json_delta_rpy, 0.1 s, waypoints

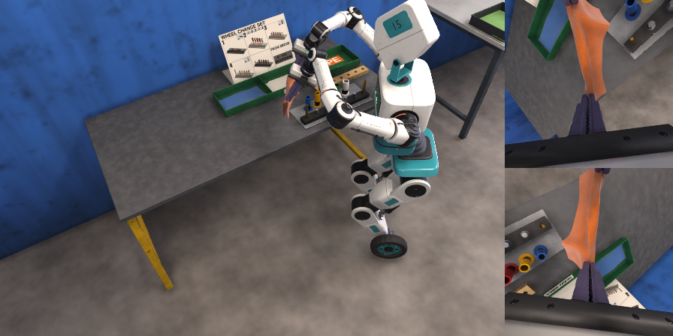R 541 -157 1081, 47 -1 -88, 88 -1 47, 2. L 541 33 1078, 47 -1 -88, -88 2 -47, 2. Base. Camera 394 1464 2264, 16 -63 -76, -99 -15 -8

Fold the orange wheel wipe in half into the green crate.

{"right": {"position": {"x": -0.7, "y": -0.5, "z": 0.5}, "rotation": {"roll": -0.1, "pitch": 0.2, "yaw": 0.3}, "grip": 0.00}, "left": {"position": {"x": 0.3, "y": -0.4, "z": -0.2}, "rotation": {"roll": -0.2, "pitch": 0.0, "yaw": 0.1}, "grip": 0.00}, "base": {"forward": 12.0, "left": -1.5, "turn_left": -11.1}}
